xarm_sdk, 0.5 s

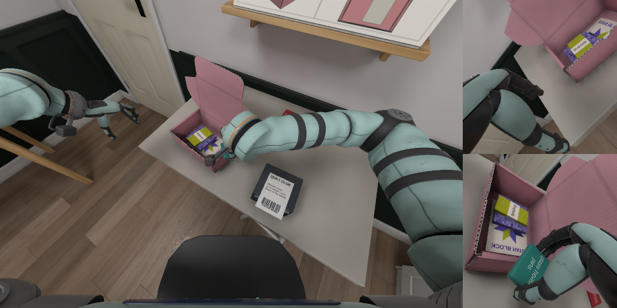R 438 10 874, -1 -1 -100, 96 27 -1, 54, tips 13 4 105, 18 71 105, 3 71 105. L 490 328 909, -1 0 -100, -82 58 1, 70, tips 13 3 104, 17 -78 107, 3 -82 105. Base. Head 0 47. Camera 180 2 1275, 51 0 -86, 0 -100 0
right.set_servo_cartesian([438.1, 10.1, 873.7, -179.6, 0.2, 105.8])
right.set_gripper_position(571)
right.move_thumb(13.0, 4.4, 104.5)
right.move_index(17.6, 71.2, 105.4)
right.move_middle(3.5, 71.1, 105.5)
left.set_servo_cartesian([489.7, 327.8, 908.9, 179.6, 0.0, -125.2])
left.set_gripper_position(735)
left.move_thumb(12.7, 2.6, 104.4)
left.move_index(17.2, -77.7, 107.3)
left.move_middle(3.3, -81.7, 104.9)
base.move(0.0, 0.0, 0.0)
head.move(0.1, 47.0)

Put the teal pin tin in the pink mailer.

right.set_servo_cartesian([475.5, 44.8, 867.6, -180.1, 0.1, 85.0])
right.set_gripper_position(413)
right.move_thumb(13.1, 11.0, 104.6)
right.move_index(17.5, 66.7, 105.4)
right.move_middle(3.5, 67.8, 105.2)
left.set_servo_cartesian([489.8, 327.8, 908.9, 179.6, 0.0, -125.3])
left.set_gripper_position(733)
left.move_thumb(12.8, 2.5, 104.4)
left.move_index(17.9, -81.6, 105.4)
left.move_middle(3.3, -81.8, 104.8)
head.move(0.3, 47.0)
